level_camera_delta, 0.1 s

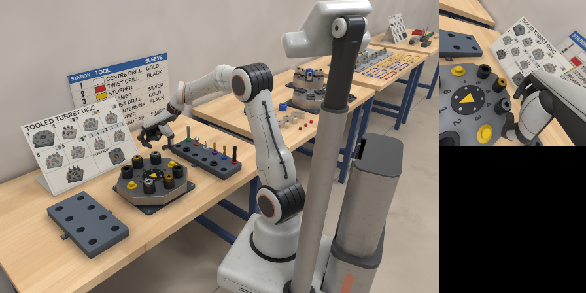R -261 735 1254, 1 100 0, -98 1 21, 26, tips 25 34 155, 24 99 156, 9 63 97, -14 58 85, -31 58 76. Base. Camera 855, 0 50 87, 100 -1 0

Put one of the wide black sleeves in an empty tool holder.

R524498530500500500499t500500500i500500500m500499508r500497505l501498505 B500500500
